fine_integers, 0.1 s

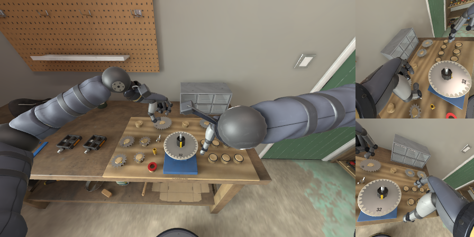R 405 -92 214, 12 17 -98, 92 -40 4, 95, tips 15 -8 124, 24 102 125, 6 103 125, -10 40 66, -21 39 60. L 508 76 216, -10 -18 -98, -77 64 -3, 16, tips 17 -25 106, 17 -69 107, 6 -43 74, -10 -40 66, -22 -39 60. Base. Camera 134 3 542, 75 3 -66, 3 -100 0
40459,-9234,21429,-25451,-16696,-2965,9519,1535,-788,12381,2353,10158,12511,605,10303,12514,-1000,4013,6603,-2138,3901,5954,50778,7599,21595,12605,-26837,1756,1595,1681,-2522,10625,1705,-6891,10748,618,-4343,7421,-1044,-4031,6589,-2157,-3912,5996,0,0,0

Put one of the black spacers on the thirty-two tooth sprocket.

40921,-10007,19893,-24499,-18185,-2568,6962,1532,705,12429,2352,8765,12555,607,9075,12514,-1008,3954,6602,-2028,3900,5959,50801,7612,22163,12605,-26840,1758,1591,1672,-2518,10617,1701,-6893,10742,618,-4347,7431,-1055,-4043,6587,-2122,-3855,5959,8,0,-1
